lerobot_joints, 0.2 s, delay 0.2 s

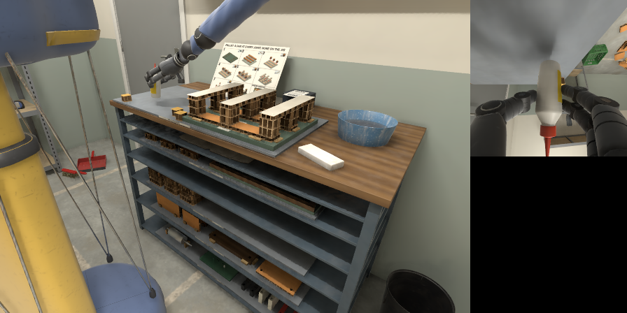R joints 80 51 -122 118 -3 -3 -21, 631 -31 1000, 20 80 -57, -95 31 9, 38, tips 0 -31 176, 15 31 177, -15 29 177. Torso joints 920. Base. Camera -486 -735 1267, 85 24 -46, 28 -96 1
{"j1.pos": 80.1, "j2.pos": 50.9, "j3.pos": -122.4, "j4.pos": 117.7, "j5.pos": -3.0, "j6.pos": -2.5, "j7.pos": -20.8, "grip.pos": 25, "thumb_x.pos": 0.0, "thumb_y.pos": -31.0, "thumb_z.pos": 175.9, "index_x.pos": 15.2, "index_y.pos": 30.5, "index_z.pos": 177.5, "middle_x.pos": -15.2, "middle_y.pos": 29.4, "middle_z.pos": 177.5, "t1.pos": 920.5, "forward.pos": 0.0, "left.pos": 0.0, "turn_left.pos": 0.0}

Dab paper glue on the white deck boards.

{"j1.pos": 78.9, "j2.pos": 49.5, "j3.pos": -122.2, "j4.pos": 116.8, "j5.pos": -3.3, "j6.pos": -3.4, "j7.pos": -25.7, "grip.pos": 16, "thumb_x.pos": 0.0, "thumb_y.pos": -16.0, "thumb_z.pos": 171.6, "index_x.pos": 15.2, "index_y.pos": 19.1, "index_z.pos": 174.5, "middle_x.pos": -15.2, "middle_y.pos": 18.1, "middle_z.pos": 174.5, "t1.pos": 920.8, "forward.pos": 0.1, "left.pos": 0.1, "turn_left.pos": 0.0}
